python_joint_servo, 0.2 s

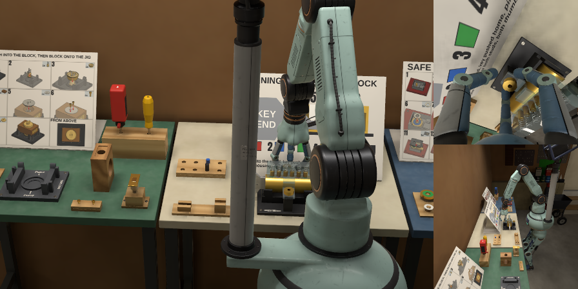R joints -12 27 125 -4 20 -165, 400 85 76, 7 0 -100, -100 -1 -7, 38, tips 0 -24 147, 21 12 146, -27 16 148. Torso joints 318. Base. Camera -1267 193 1163, 85 5 -53, 7 -100 1
arm.servo_j([-0.212, 0.468, 2.185, -0.075, 0.350, -2.874])
arm.gripper.move(0.038)
arm.move_thumb(0.000, -0.024, 0.147)
arm.move_index(0.021, 0.012, 0.146)
arm.move_middle(-0.027, 0.016, 0.148)
torso.move(0.318)
base.move(0.000, 0.000, 0.000)

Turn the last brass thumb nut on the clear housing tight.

arm.servo_j([-0.202, 0.477, 2.170, -0.078, 0.354, -2.882])
arm.gripper.move(0.022)
arm.move_middle(-0.017, 0.010, 0.145)
